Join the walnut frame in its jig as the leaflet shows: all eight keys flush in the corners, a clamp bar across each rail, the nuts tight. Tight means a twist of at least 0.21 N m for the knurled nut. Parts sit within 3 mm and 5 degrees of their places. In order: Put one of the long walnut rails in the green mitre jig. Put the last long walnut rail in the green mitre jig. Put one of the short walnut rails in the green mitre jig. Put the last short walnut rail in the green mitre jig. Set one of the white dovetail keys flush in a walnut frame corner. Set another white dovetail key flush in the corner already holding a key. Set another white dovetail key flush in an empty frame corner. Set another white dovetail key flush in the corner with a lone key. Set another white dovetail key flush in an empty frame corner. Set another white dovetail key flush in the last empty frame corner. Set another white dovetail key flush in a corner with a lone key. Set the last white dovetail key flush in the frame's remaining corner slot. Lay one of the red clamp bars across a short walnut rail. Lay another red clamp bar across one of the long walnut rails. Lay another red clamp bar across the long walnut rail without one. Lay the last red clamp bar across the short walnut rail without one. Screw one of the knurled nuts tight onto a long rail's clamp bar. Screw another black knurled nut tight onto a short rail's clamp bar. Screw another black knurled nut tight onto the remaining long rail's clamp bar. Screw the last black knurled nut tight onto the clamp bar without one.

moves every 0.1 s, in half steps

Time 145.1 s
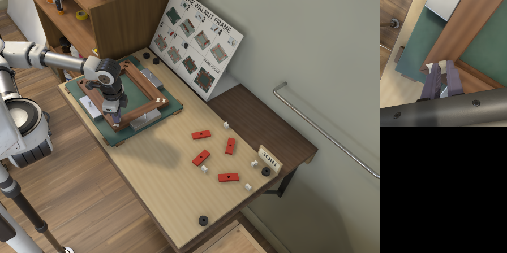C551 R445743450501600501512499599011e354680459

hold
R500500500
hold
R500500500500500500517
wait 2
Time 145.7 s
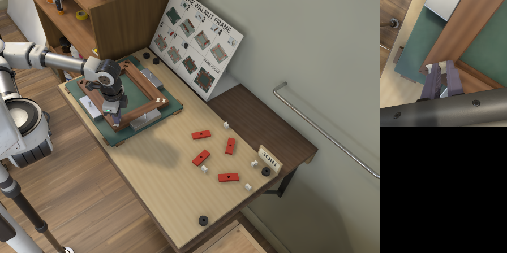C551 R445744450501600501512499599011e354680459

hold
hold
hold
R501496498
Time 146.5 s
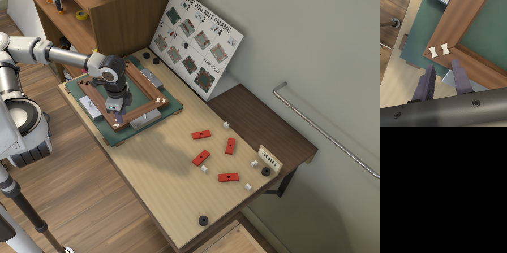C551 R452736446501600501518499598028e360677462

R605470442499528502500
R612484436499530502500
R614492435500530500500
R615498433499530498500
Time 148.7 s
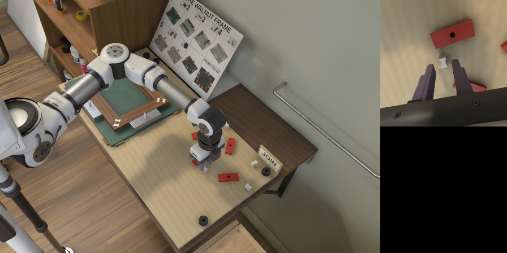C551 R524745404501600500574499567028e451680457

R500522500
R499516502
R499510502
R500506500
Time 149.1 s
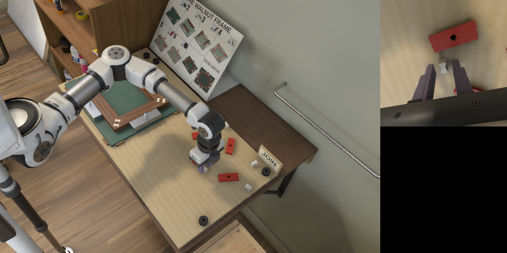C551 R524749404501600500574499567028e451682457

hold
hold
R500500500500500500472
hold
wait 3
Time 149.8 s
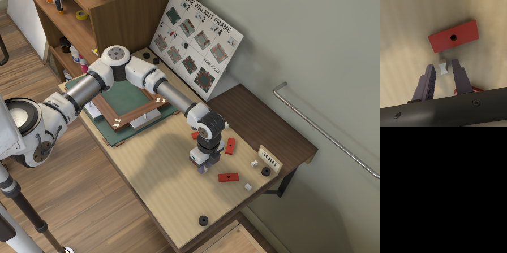C551 R524749404501600500574499567024e451682457

hold
hold
hold
R500496500
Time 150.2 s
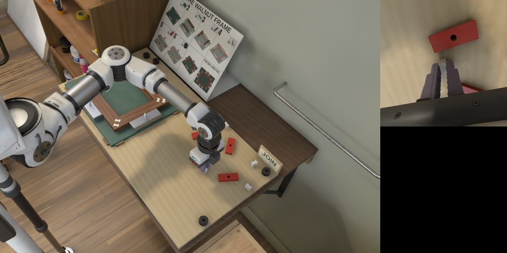C551 R524749404501600500574499567011e451682457

R500476500
R500456500
R500454500
R500466500
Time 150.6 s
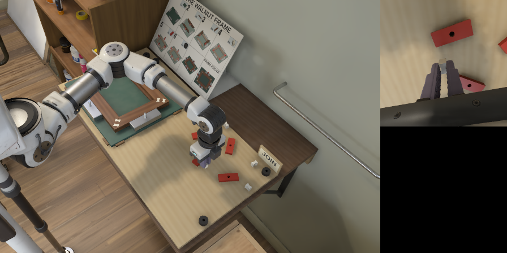C551 R524741404501600500574499567011e450679457

R500484500
hold
R500500500
hold
R499496502
R494480506500502500500
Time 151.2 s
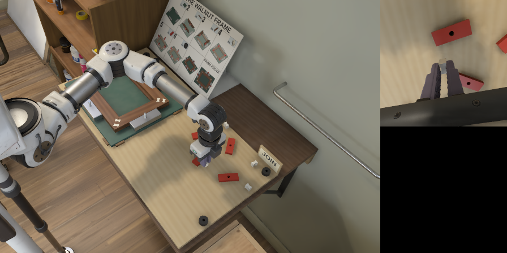C551 R524740404501600500574499567011e450677457

R481460515500504500500
R451452537498510499500
R422456562500516500500
R403468577499520502500e389494548
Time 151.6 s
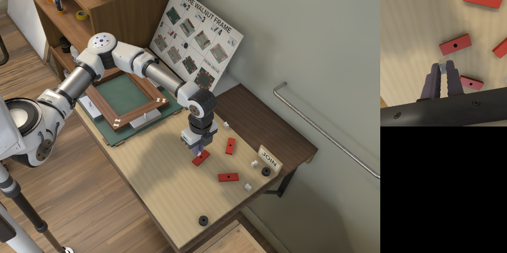C551 R515731411502600500579499562011e439673463

R398482580499522502500e380504543
R396494581499522502500e372508536
R395498583499522502500e368510527
R395500583499522502500e368512516
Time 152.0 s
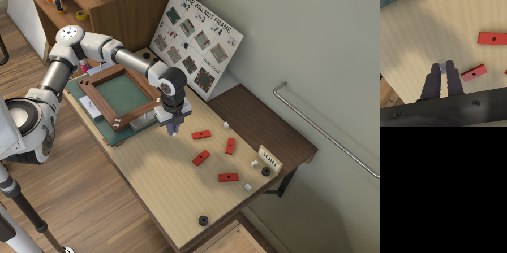C551 R494729429501600500588499548011e412674471

R395500583499522502500e367514505
R393500582499522502500e366518494
R395500583500522500500
R396500581502522501500
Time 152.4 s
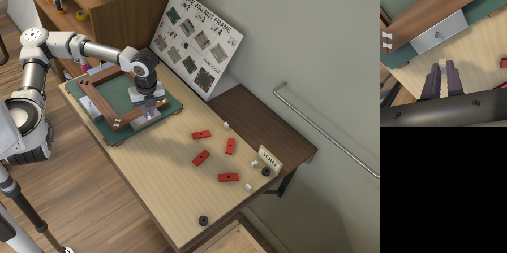C551 R472729446501600500594499534011e384678470

R396500581501522502500
R396500581499522502500
R397502584500522500500
R397502584502522501500
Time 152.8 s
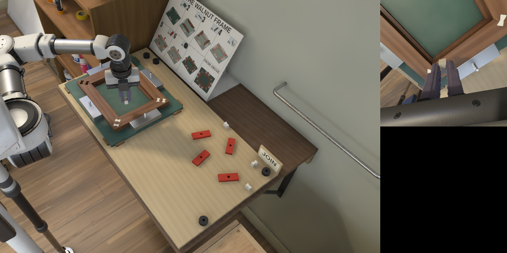C551 R450729464501600500598499518011e360682462

R395500583502522501500
R396500581499522502500
R396504581499522502500e437496452
R398510582502522501500e446480452
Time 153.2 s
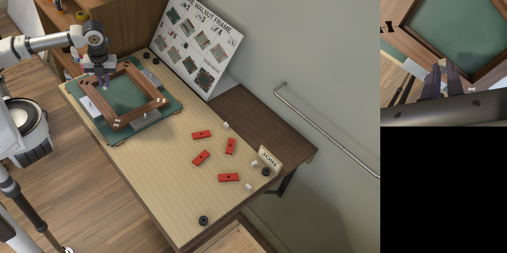C551 R429729481500600500600500502011e343684452

R400516580502522501500
R414528568502518501500
R436538552502514501500
R463538531502508501500
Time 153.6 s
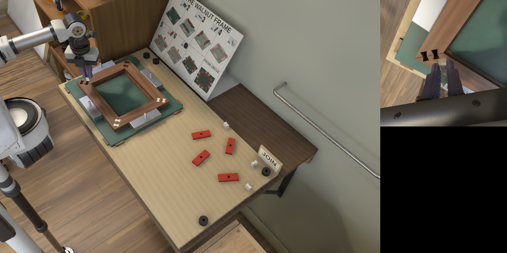C551 R411734496500600501599500489011e336685445

R484528512500504500500
R498514501
hold
hold
R502500501
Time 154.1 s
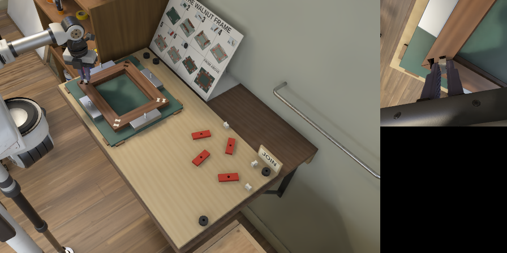C551 R409738498500600501599500487011e335686444

R502502501
R500508500
R500514500
R500516500
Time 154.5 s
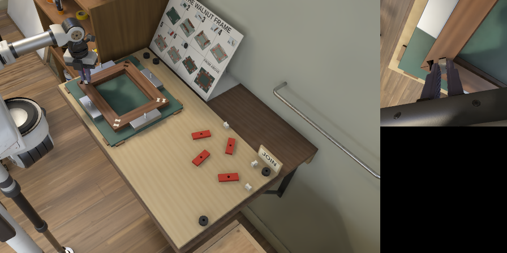C551 R409740498500600501599500487011e335687444

R500516500
R500516500
R500516500
R500510500502500501500
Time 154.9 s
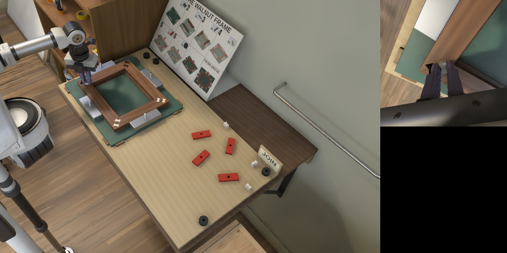C551 R409743498500600501599500487011e335689444

hold
hold
hold
R500500500500500500517
hold
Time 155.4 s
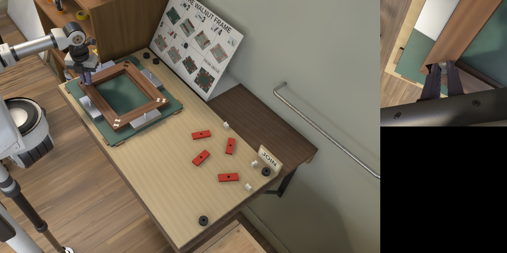C551 R409743498500600501599500487011e335689444

hold
hold
hold
hold
R502496499
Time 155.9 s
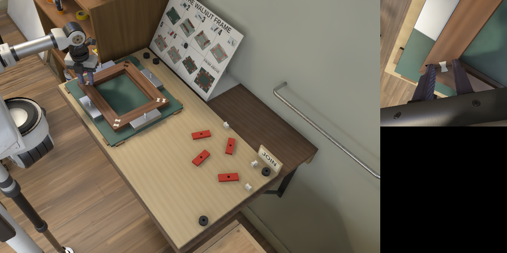C551 R409743498500600501599500487028e335689444

R506478495
R516460488500504500500
R545450468500508500500
R577454446498512499500
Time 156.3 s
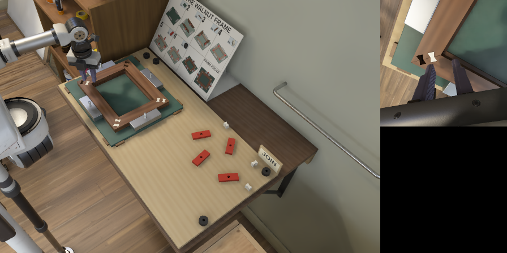C551 R415735493500600502599500484028e336685445

R598466432499514502500
R606480426499514502500
R607492424498516499500
R607498424498516499508
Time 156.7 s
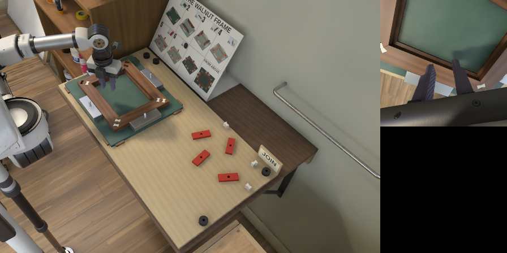C551 R437732477500600501596500473028e347681454

R607500424500516500500
R607500424500516500500
R607500424499516498500e601500547
R607500424499516498500e608502544
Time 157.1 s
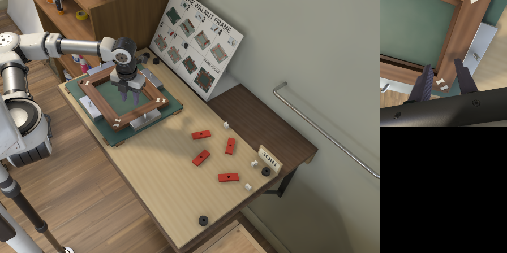C551 R460732461500600501592500462036e366680465

R607500424500514500500
R607500424500514500500
R607502424498516499500
R607500424499516498500
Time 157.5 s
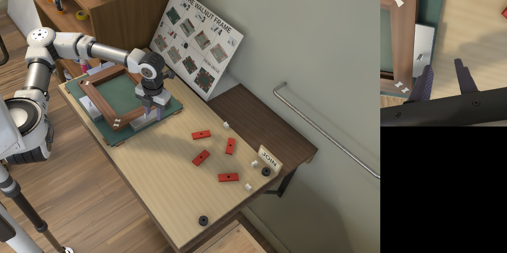C551 R482732444500600500588500452036e392678472

R609500425501516498500
R609500425501516498500
R609500425500516500500
R607500424500516500500
